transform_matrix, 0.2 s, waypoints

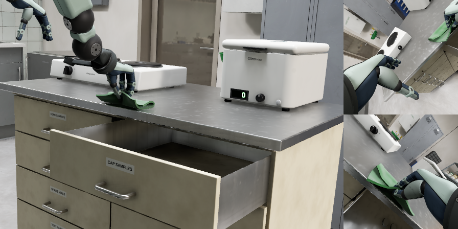R 561 -211 198, 33 7 -94, 94 1 33, 0, tips 12 30 106, 18 42 106, 3 41 106, -10 39 103. L 459 35 338, 0 0 -100, -100 0 0, 81, tips 13 10 103, 18 -89 104, 3 -89 105, -11 -90 102. Camera -292 -1030 388, 78 59 -20, 61 -79 5
right matrix: -0.029 0.944 0.327 0.561 0.998 0.007 0.068 -0.211 0.062 0.329 -0.942 0.198; gripper: 0.000; thumb: 0.012 0.030 0.106; index: 0.018 0.042 0.106; middle: 0.003 0.041 0.106; ring: -0.010 0.039 0.103
left matrix: 0.000 -1.000 -0.002 0.459 -1.000 0.000 0.002 0.035 -0.002 0.002 -1.000 0.338; gripper: 0.081; thumb: 0.013 0.010 0.103; index: 0.018 -0.089 0.104; middle: 0.003 -0.089 0.105; ring: -0.011 -0.090 0.102

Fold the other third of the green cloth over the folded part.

right matrix: -0.001 0.996 0.087 0.576 1.000 0.000 0.018 -0.212 0.018 0.087 -0.996 0.205; thumb: 0.017 0.068 0.085; index: 0.015 0.021 0.095; middle: 0.005 0.028 0.099
left matrix: 0.000 -1.000 -0.002 0.460 -1.000 0.000 0.003 0.035 -0.003 0.002 -1.000 0.338
